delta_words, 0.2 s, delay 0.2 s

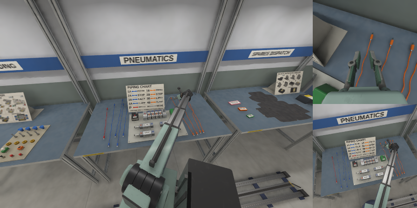R 233 761 1007, -40 70 59, 83 1 55, 24. Base. Camera 852, 0 65 76, 100 0 0

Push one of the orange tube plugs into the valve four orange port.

R left 8 down 21 away 38 tipaway 8 cw 13 tipleft 4
